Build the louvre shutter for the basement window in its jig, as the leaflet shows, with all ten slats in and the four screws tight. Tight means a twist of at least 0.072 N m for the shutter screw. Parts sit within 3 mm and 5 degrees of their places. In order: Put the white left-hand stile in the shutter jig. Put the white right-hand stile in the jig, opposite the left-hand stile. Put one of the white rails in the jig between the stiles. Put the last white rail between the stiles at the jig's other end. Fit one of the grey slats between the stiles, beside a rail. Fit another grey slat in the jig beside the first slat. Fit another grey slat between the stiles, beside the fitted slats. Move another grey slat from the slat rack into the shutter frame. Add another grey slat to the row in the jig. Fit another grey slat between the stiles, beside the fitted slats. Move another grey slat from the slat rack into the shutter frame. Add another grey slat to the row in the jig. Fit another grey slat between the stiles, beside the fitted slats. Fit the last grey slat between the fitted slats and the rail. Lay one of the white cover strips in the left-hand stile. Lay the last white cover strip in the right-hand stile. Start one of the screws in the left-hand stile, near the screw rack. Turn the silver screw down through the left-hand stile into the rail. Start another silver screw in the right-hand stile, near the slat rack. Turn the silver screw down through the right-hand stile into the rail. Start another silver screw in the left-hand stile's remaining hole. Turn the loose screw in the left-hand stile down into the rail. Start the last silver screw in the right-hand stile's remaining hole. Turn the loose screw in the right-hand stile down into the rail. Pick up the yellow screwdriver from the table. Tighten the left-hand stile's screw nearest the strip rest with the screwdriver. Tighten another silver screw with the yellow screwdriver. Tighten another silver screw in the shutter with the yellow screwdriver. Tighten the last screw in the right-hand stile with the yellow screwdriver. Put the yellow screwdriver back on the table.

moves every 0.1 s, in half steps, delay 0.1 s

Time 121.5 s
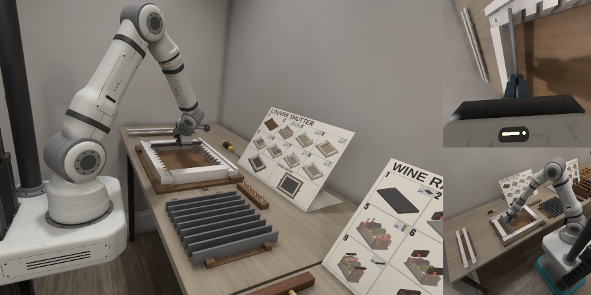C518 R459589534468571563531571437005e444474450

R500506502500500502500
R498504502
R497506505
R497506505
R497506505
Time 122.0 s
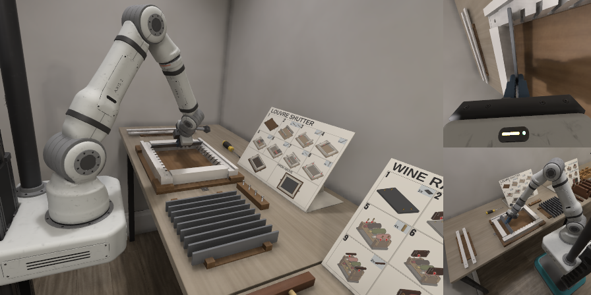C518 R459590535468570564531571437005e445474451

R497506505
R495506507
R497508507
R497506507
R497506505
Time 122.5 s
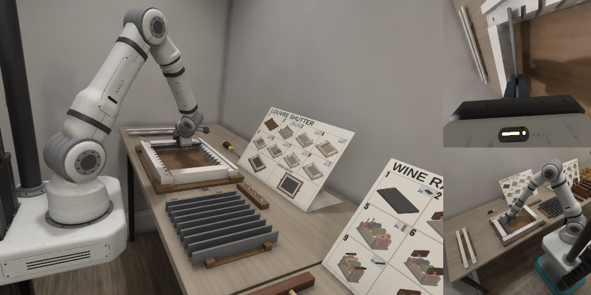C518 R458592536468570563531571437005e445476453

R497506505
R499506504
R497506507
R497508507
R495508507
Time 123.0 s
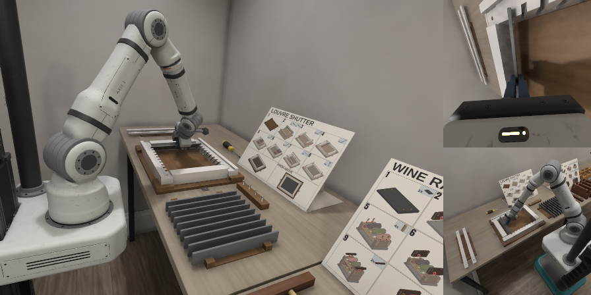C518 R457593538468570563531571437005e446477455

R497506505
R497506505
R497506505
R497508505
R497506505
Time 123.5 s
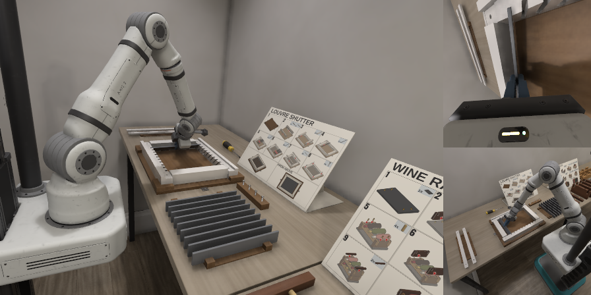C518 R456595539468570563531571437005e446478457

R497506505
R499504504
hold
R500500500
hold
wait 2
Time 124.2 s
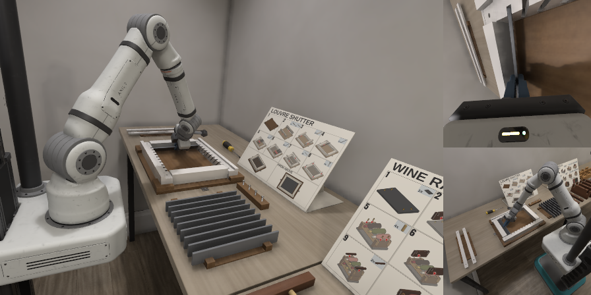C518 R456596540467570563531571437005e446479458

hold
hold
hold
R500500500500500500515
R500500500500500500511
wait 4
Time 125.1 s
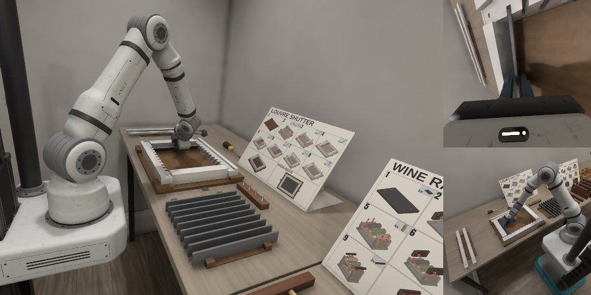C518 R456596540467570563531571437016e446479458

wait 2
R506488491
R512474477
R520464456495500497500
R525464438491500496500
R531470423488500492500
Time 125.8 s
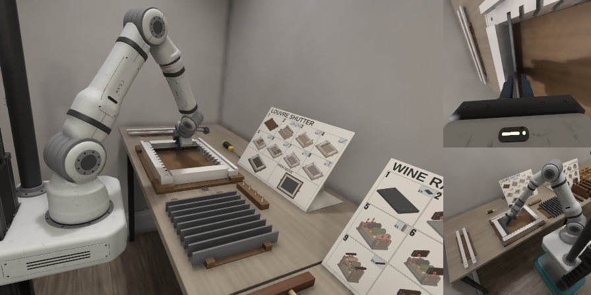C518 R458592536468571563531570436016e445476453

R533478411484500491500
R534480405480500491500
R536480404480500491500
R536482404480500489500
R536482404480500489500
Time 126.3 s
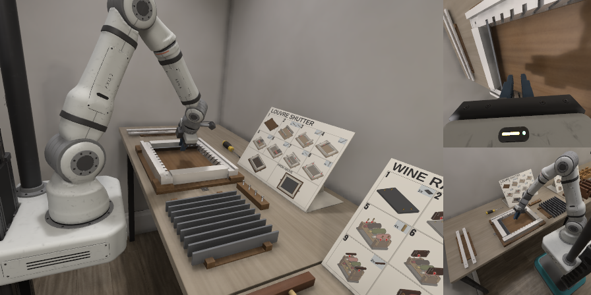C518 R467585511474582551536557426016e441467437

R536484404480500489500
R537486404480500489500
R537490402480500489500
R537492402480500489500
R537496400478500490500
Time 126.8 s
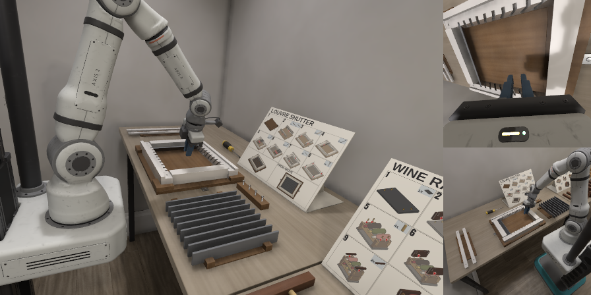C518 R476581485482591536541541418016e435462424

R537500402478500490500
R539504401480500489500
R541506401480500489500
R541508401480500489500
R539510401478500490500
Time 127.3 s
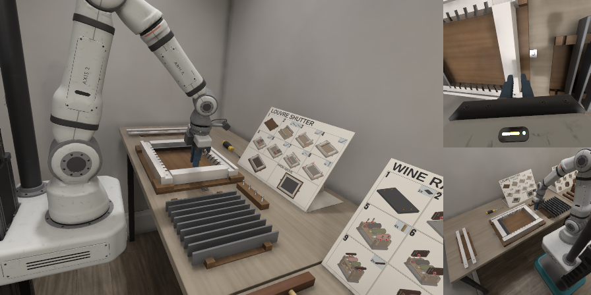C518 R486581460490597520543522413016e432461417

R537510400478500490500
R537512402480500489500
R533522411482500489500
R528534428484500491500
R518550456489500494500
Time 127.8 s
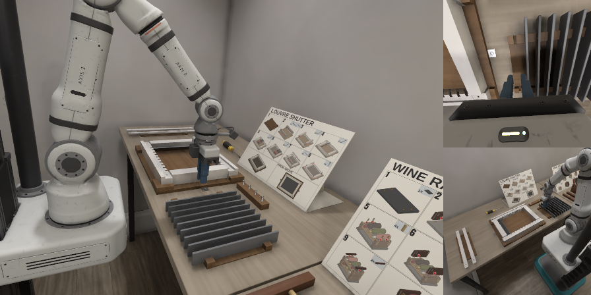C518 R494585435499600504544504410016e432461413

R508560478
R503554493
R500540498
R500520500
R500508500
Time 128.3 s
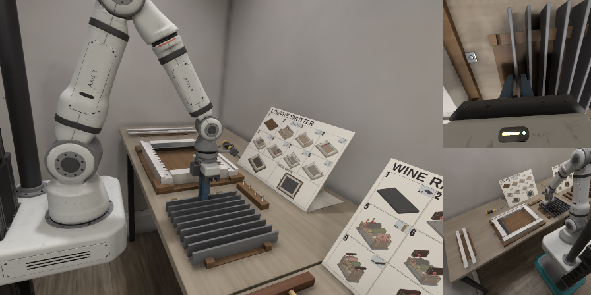C518 R496598431500600500544500410016e443463416

R500500500
hold
R500498500500500500484
hold
R500500500
hold
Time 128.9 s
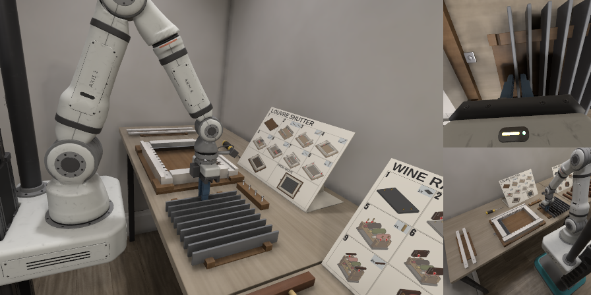C518 R496598431500600500544500410010e444464416

hold
hold
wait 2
R500484500
R500466500
R497446505
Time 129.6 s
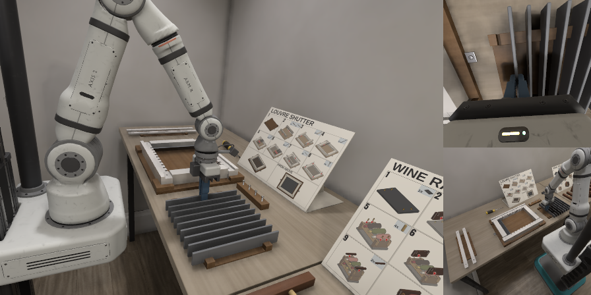C518 R496596431500600500544500410005e443463416

R495438515502500502500
R487444539507500505500
R477458561514500508500
R470472581518500511500
R468480591520500511500
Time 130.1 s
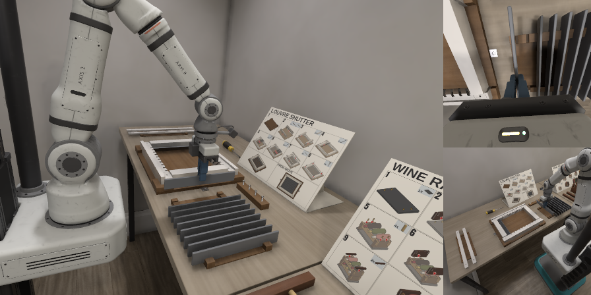C518 R493583440497600506544507410005e432460413

R464484596523500512500
R463484598523500512500
R463484598523500512500
R463486598522500510500
R463490596524500512500
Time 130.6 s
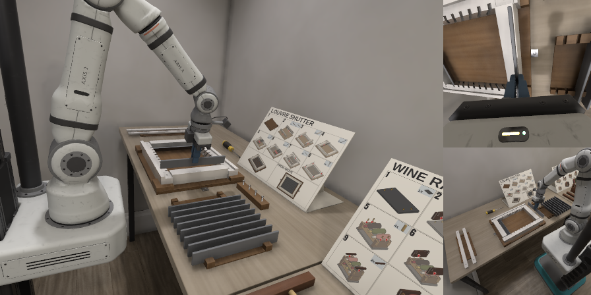C518 R484579465488596524542527413005e431460416

R464494596524500512500
R466498595523500512500
R465500598522500510500
R463504598522500510500
R465506598523500512500
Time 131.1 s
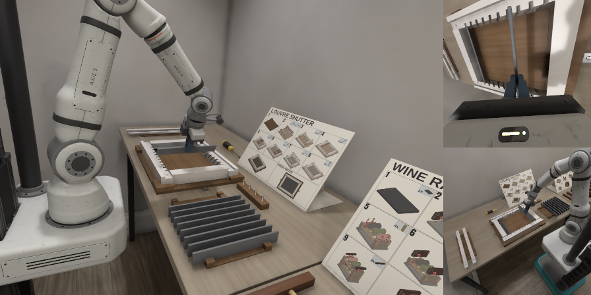C518 R475578488480589540539545420005e434462423

R465508598523500512500
R464508596523500512500
R464510596522500510500
R466512592522500510500
R471520576518502509500
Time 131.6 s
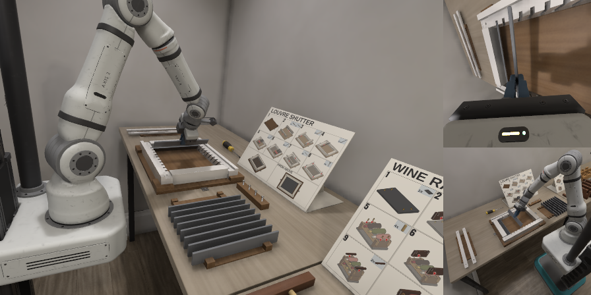C518 R465580516471576558534565432005e440466434

R478526557513502506500
R486532535
R491530518
R495518507
hold
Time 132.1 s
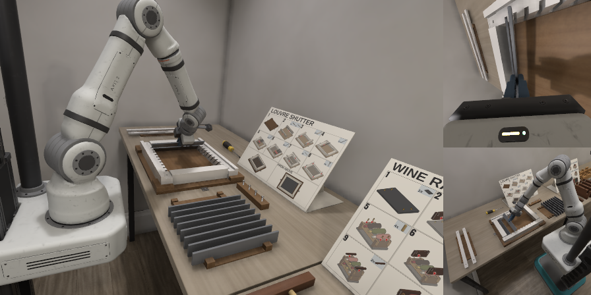C518 R461586527468571563531571437005e444471445

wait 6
R500500500
R502502500
R502504502
R505504503
R505504503502498500500
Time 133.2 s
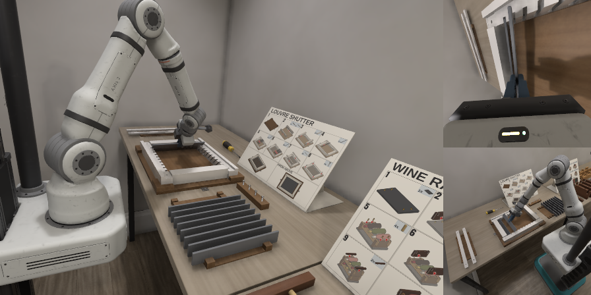C518 R461587527469571563531571437005e445472446

R504506501
R502506500
R500506500
R498506500
R498506502
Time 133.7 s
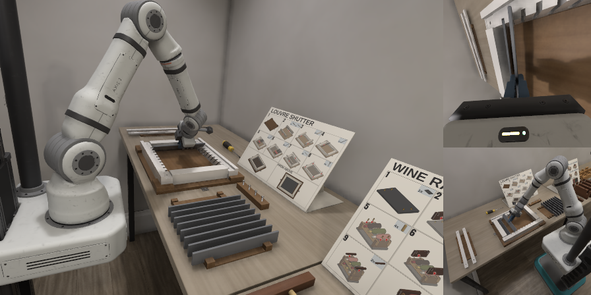C518 R462589527468570564532571437005e446473447

R499506504
R497508505
R497510507
R496512509
R496512509
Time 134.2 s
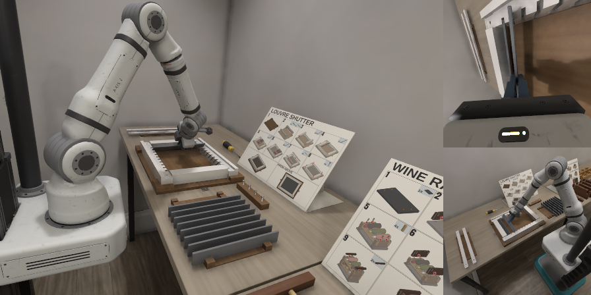C518 R462590528468570564532572438005e446473448

R497510507
R497510505
R497510507
R497510507
R497510507
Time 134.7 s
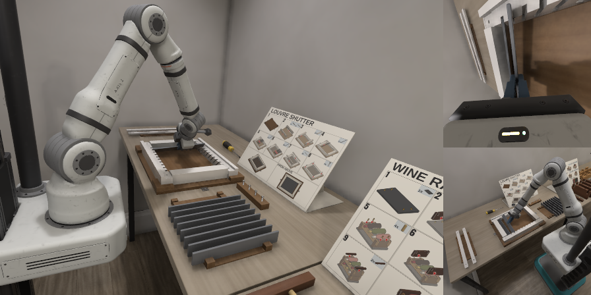C518 R461592530469570564532572438005e447474450

R495510505
R495510505
R495510505
R497510505
R495514507
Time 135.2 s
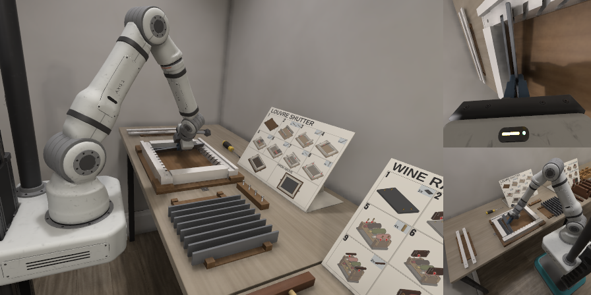C518 R460593531469570564532572438005e447475451

R500500502500500500500
R500502500498500500500
hold
hold
R500502498
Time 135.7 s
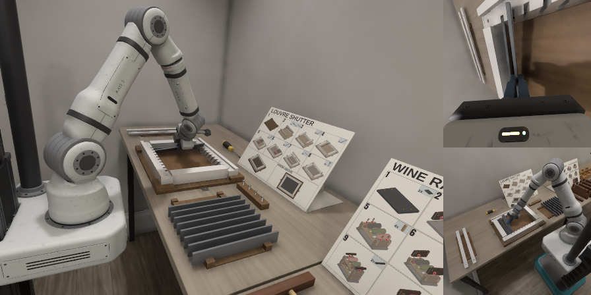C518 R460593532468570564532571438005e447475451

hold
hold
R500504498
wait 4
R499502496496500501500
R501500494494498503500
R501498492495496505500
R503498491495496505500
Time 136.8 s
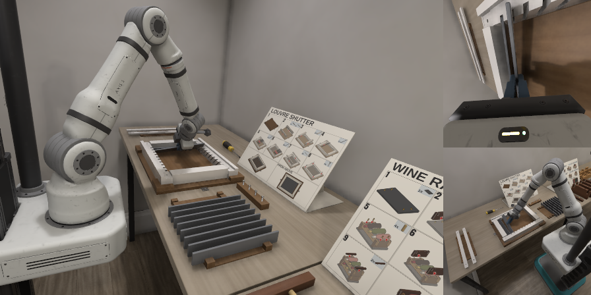C518 R460593531468570563532571437005e447475451

R503496491495496505500
R503496491497496505500
R503496491497496505500
R503496493497496505500
R503494491497496505500
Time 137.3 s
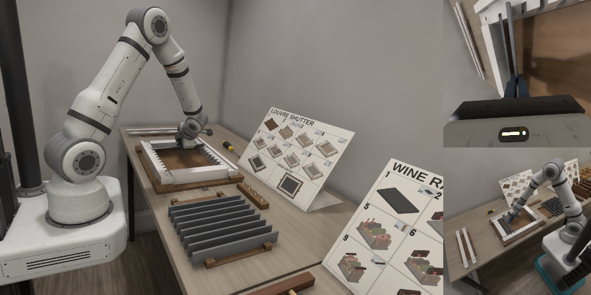C518 R461592530463571560531571437005e448475451

R503494491497496505500
R503494491497496505500
R503496493495496505500
R503494493
R503494493498498502500
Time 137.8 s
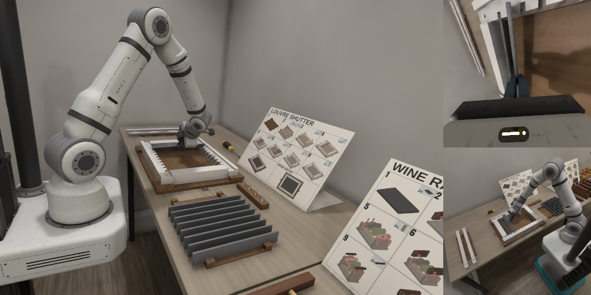C518 R461590528458570557531570436005e449476450

R503492493
R503492495500498500500
R501492496
hold
hold
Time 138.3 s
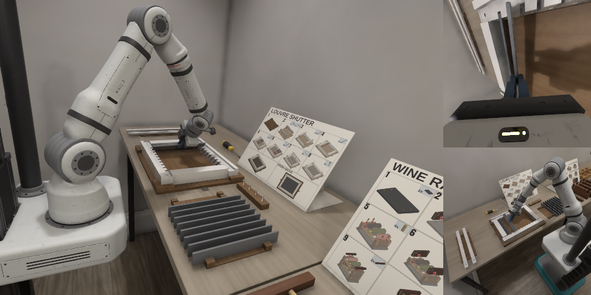C518 R462588526456571556531570436005e449475449

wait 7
R498502502
R499502504
R497502505
R499502504502500500500
hold
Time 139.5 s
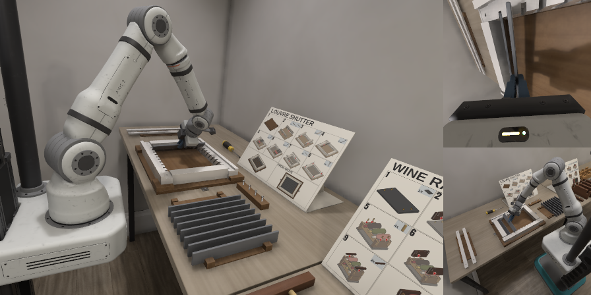C518 R461589527456571556531570436005e449475449

hold
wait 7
R498502498
R498504498500498500500
R498504500
R498504502
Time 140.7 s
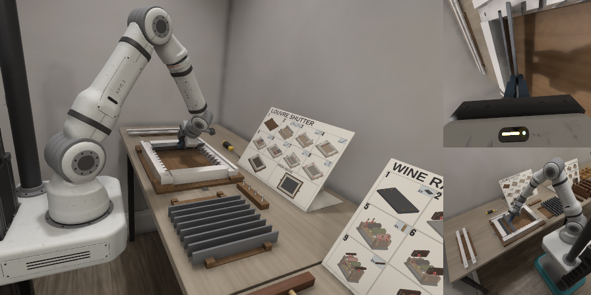C518 R461589527456570556531571436005e450475450

R498504502
R498504502
R498504502
R496506503
R496506503
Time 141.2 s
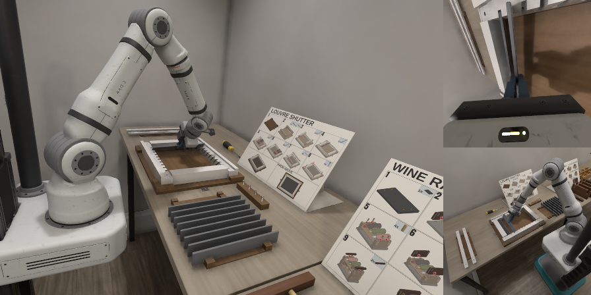C518 R461590528456570556532571437005e450476450

R498506502
R498504502
hold
R500502500
R500500498500500500500
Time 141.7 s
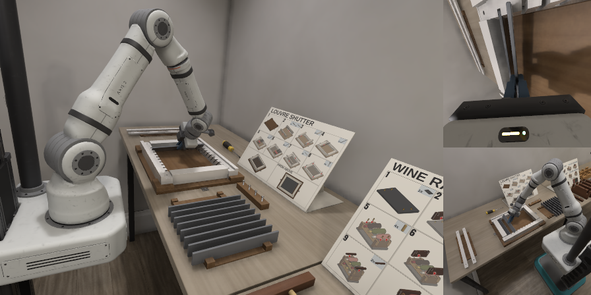C518 R460591529456570556532571437005e450476451

hold
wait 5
R500502500
R498506502
R497508505
R495510507
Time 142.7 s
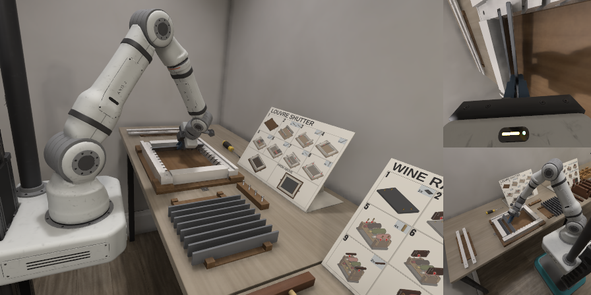C518 R460591529456570556532571437005e450477452

R495510507
R495510507
R497508505
R497508505
R497510505
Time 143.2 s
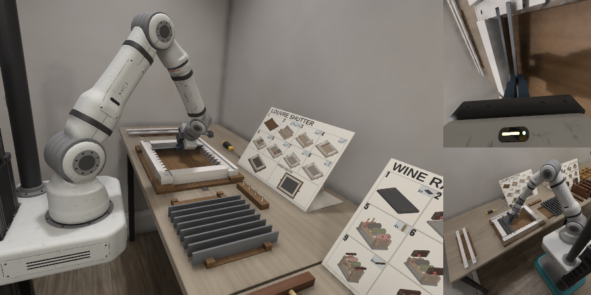C518 R459593531455570556532571437005e451478454

R495510505
R497510505
R495510505
R495510507
R495510505
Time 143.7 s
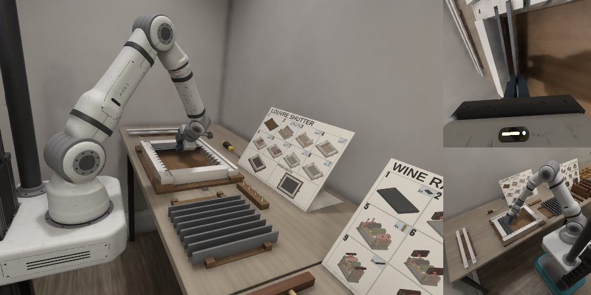C518 R459595532456570556532571437005e451479455

R497508505
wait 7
R500500500500500500500
hold
hold
hold
hold
R500500500500500500514
R500500500500500500511
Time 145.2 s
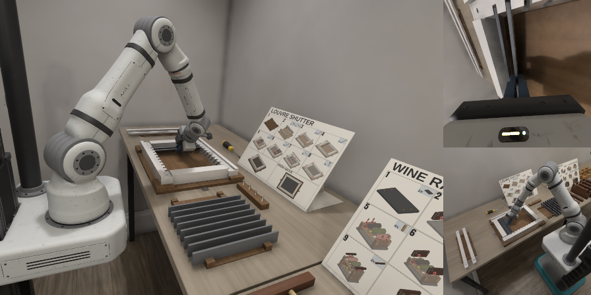C518 R458596533455570556532571437005e451480457

hold
hold
hold
hold
R506488491500500498500
R514476477
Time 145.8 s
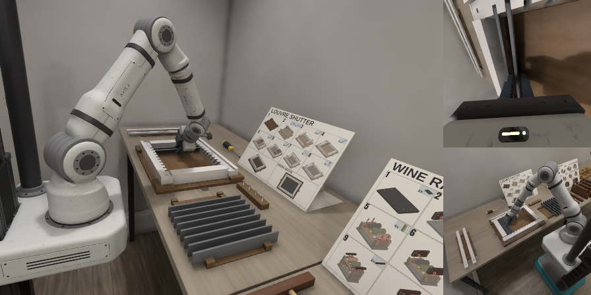C518 R458596533455570556532571437016e451480457

R525466459497502496500
R530464442493502495500
R533468425488502490500
R535476412484502489500
R536480406481502487500
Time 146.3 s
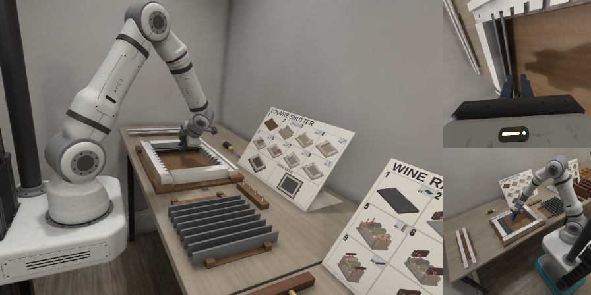C518 R464589521459574553534567434016e449473446

R536480404481500487500
R536478404481500487500
R535480402481502487500
R535482402481502487500
R535486402481502487500
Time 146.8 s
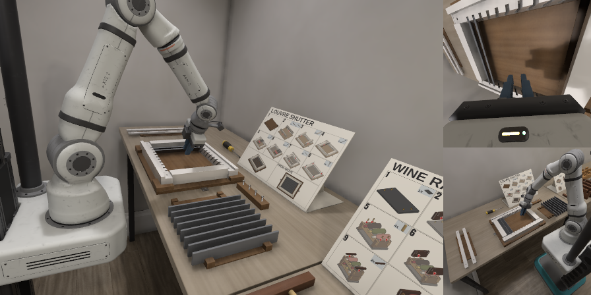C518 R474583494470586540539550423016e442466431

R537490402481500485500
R539494401481500485500
R537496402481502485500
R537500402481502487500
R537504402481502487500
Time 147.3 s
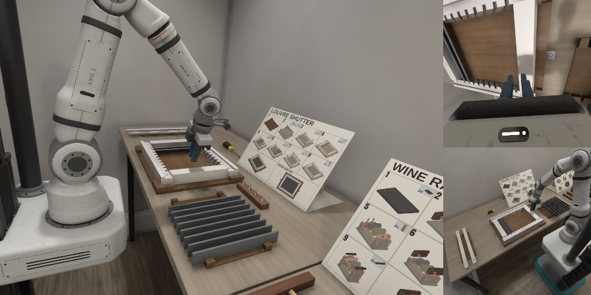C518 R483580469481595527543532416016e436462420

R537508402481502487500
R537510402481502485500
R539510401479502485500
R541510399479502485500
R539512401481500487500
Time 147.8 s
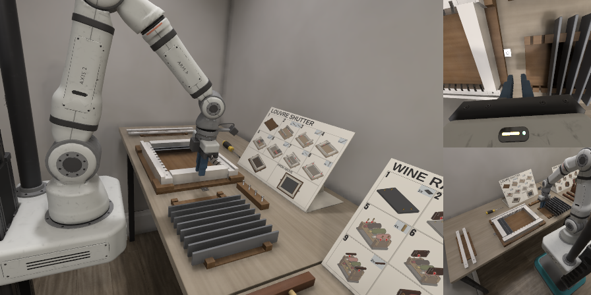C518 R492582443492599511544513411016e433461414

R535522410483500487500
R527534426486502490500
R518550454491502494500
R508558478493500497500
R501554494
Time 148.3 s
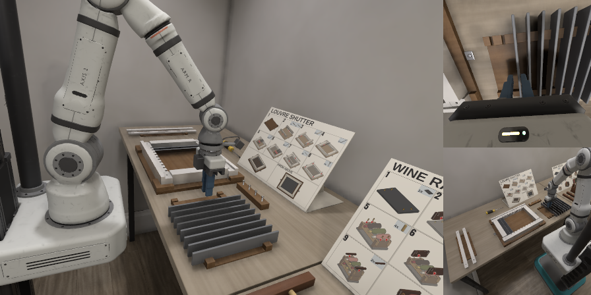C518 R499591425500600501544500410016e437462412

R500540498
R500522498
hold
R500500500
hold
R500500500500500500484
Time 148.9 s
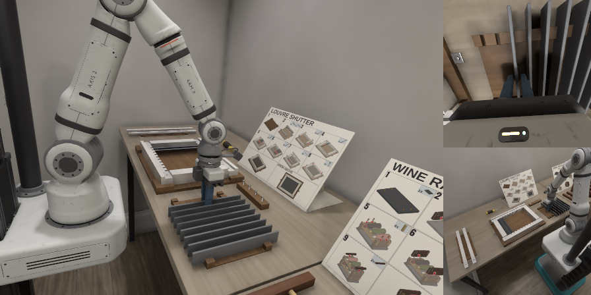C518 R499598425501600499544499410016e445464414

R500500500
hold
hold
hold
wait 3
R500482500
